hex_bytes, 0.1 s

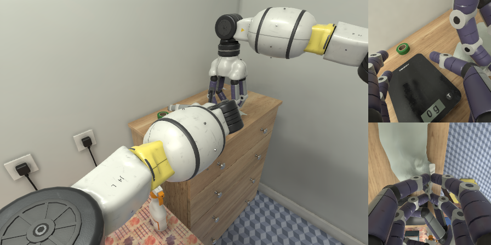R 182 424 793, 5 100 -5, 74 -7 -67, 0, tips 30 -9 235, 29 14 236, -29 8 236, -29 -15 235. L 41 463 781, -22 50 84, 96 25 10, 102, tips 29 11 233, 29 -117 235, -29 -117 235, -29 116 235. Camera 1485, -1 52 85, 100 2 0

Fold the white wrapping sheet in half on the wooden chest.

800800800800800800FFF8008008008008008008008008008008008008008008008008008007E2800800800800800800800800800800800800
